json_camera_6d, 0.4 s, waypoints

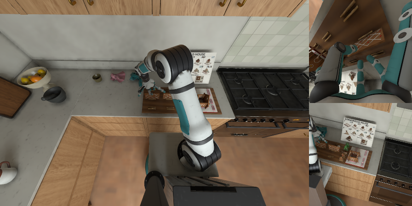R -23 -103 904, 27 50 82, 2 -86 51, 36, tips 0 -26 147, 112 -37 129, 15 21 146, -15 21 147, -112 -36 129. Camera 850, 0 -51 -86
{"arm": {"position": [-0.023, -0.103, 0.904], "rotation": [-0.963, 0.119, 0.243, 0.023, -0.858, 0.512], "gripper": 0.036, "thumb": [0.000, -0.026, 0.147], "index": [0.112, -0.037, 0.129], "middle": [0.015, 0.021, 0.146], "ring": [-0.015, 0.021, 0.147], "little": [-0.112, -0.036, 0.129]}}

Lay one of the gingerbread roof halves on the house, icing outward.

{"arm": {"position": [-0.022, -0.092, 0.923], "rotation": [-0.963, 0.118, 0.243, 0.024, -0.859, 0.512], "gripper": 0.024, "thumb": [0.000, -0.020, 0.146], "index": [0.113, -0.036, 0.129], "middle": [0.012, 0.016, 0.146], "ring": [-0.011, 0.015, 0.146], "little": [-0.112, -0.036, 0.130]}}
